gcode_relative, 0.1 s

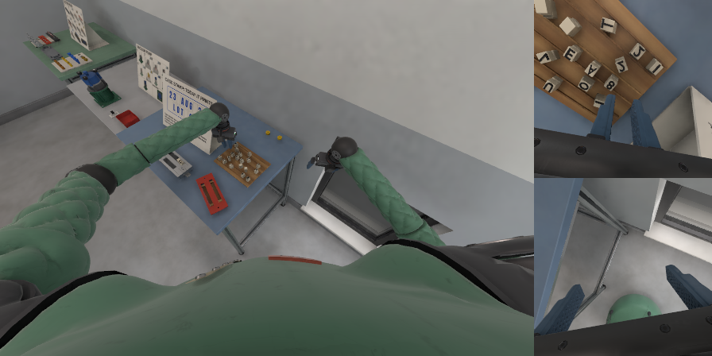R 584 -311 106, 28 8 -96, -18 -97 -13, 110. L 796 135 76, 0 0 -100, 33 95 0, 22. Base. Camera 131 -8 798, 52 -5 -85, -10 -99 0

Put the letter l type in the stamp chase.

T2 G91 G1 X4.7 Y-11.3 Z-3.9 A-0.2 B-0.1 C-2.2 S22.2
